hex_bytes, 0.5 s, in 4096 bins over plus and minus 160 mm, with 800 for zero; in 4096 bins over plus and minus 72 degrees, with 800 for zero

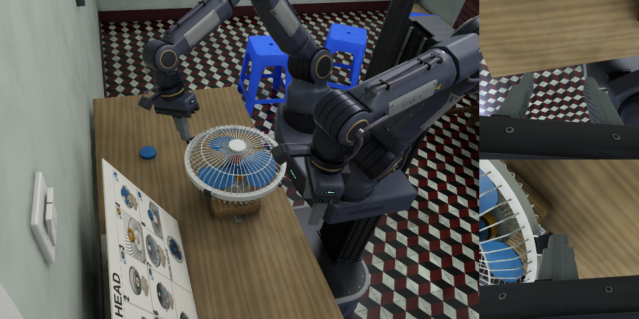R -83 721 816, 27 95 -16, -83 31 47, 0. L 195 607 503, 0 100 0, -2 0 100, 55. Base. Camera 1678, 6 70 71, 100 -9 0

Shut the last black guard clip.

7F97CA859800800800FCE8008008008008008007F7800800800
